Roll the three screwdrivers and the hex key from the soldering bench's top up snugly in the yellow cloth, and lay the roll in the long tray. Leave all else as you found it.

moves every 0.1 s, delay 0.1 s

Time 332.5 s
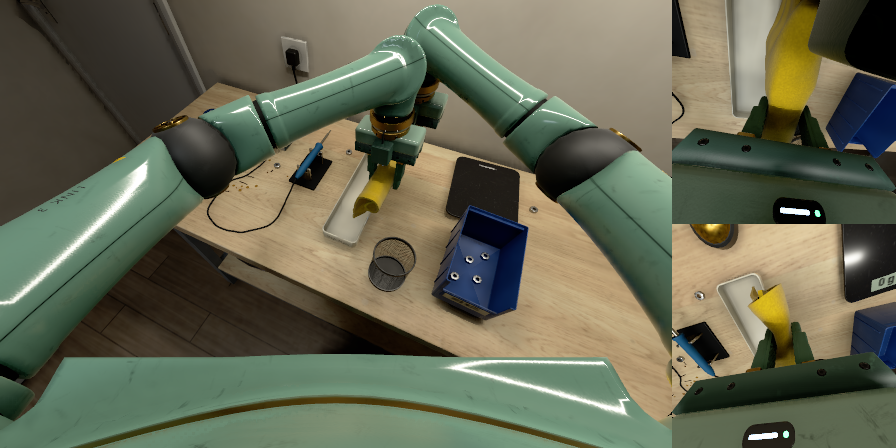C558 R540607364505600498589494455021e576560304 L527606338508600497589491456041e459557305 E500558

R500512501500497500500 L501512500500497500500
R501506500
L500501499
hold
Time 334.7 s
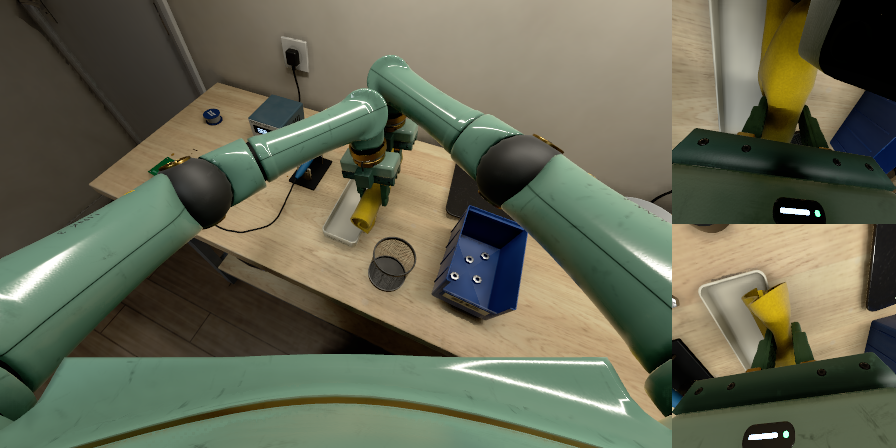C558 R535624367516598492589482458021e556561305 L523624341520598491589479459041e453568302 E500558

R487503506502500504500 L486503506501500504500
R487502506503500505500 L487503506502500505500
R489502505503500505500 L489502505502500505500
R491501504503500505500 L491500504502500505500
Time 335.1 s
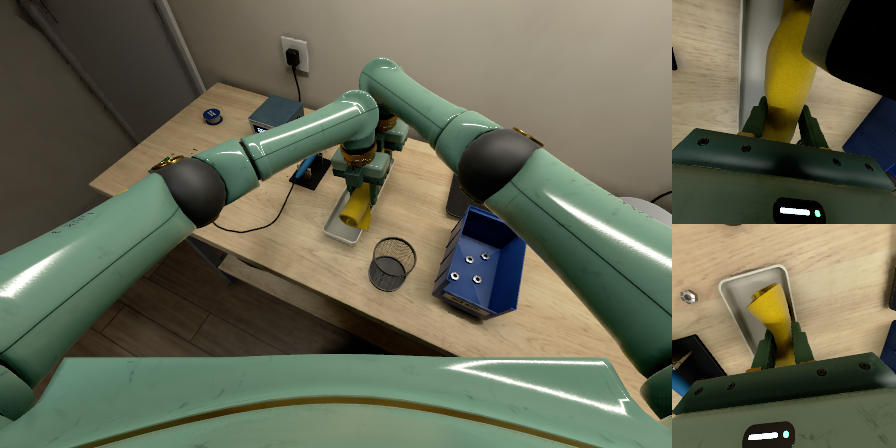C558 R529625369510599496590489457021e551560305 L517625344514599494590485458041e452568303 E500558

R493501503502500504500 L493500503502500504500
R495501502501500503500 L496500502502500503500
hold
R499499500 L499499499
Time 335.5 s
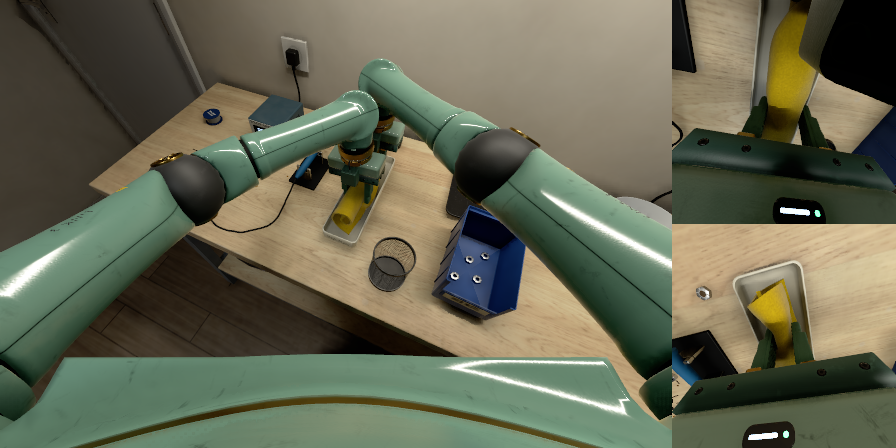C558 R526626371505600498590495457021e550560305 L514626345508600497590491458041e452567303 E500558

L500499499
hold
hold
hold
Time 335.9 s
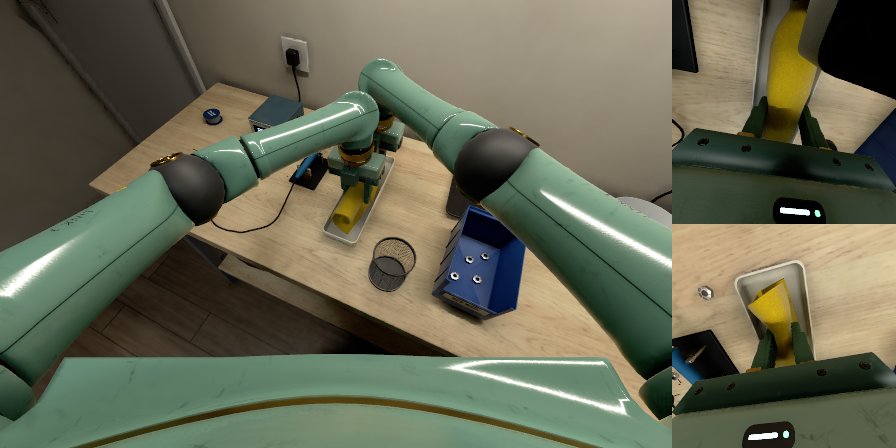C558 R526626371505600498590495457021e550560305 L514626345508600497590491458041e452567303 E500558

R499500500501500501500 L499500499500500501500
R499501501501499502500 L498501499501500502500
R500503501501499503500 L498502499501500503500
R498504501502500504500 L497504499502500504500
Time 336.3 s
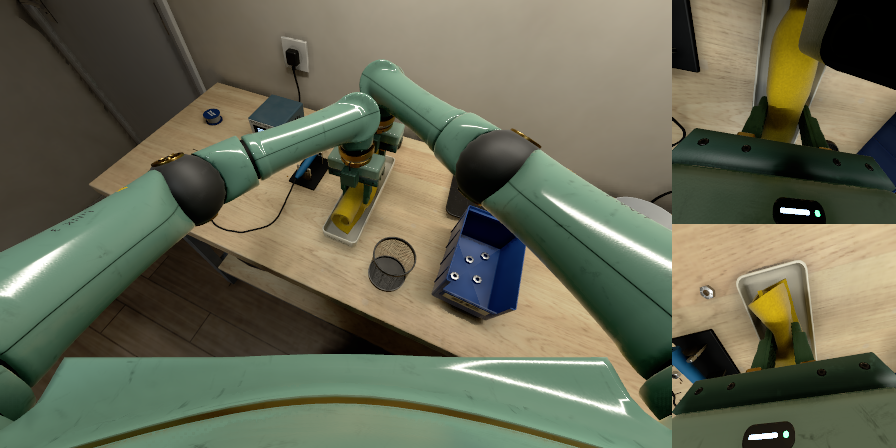C558 R526627371502600499591498458021e552561305 L513627345505600497591494458041e452567303 E500558

R498504501503500505500 L497504500503500505500
R498504500503500506500 L498504500503500506500
R498504500503500506500 L498504501502500506500
R498504500503500506500 L498505500502500506500
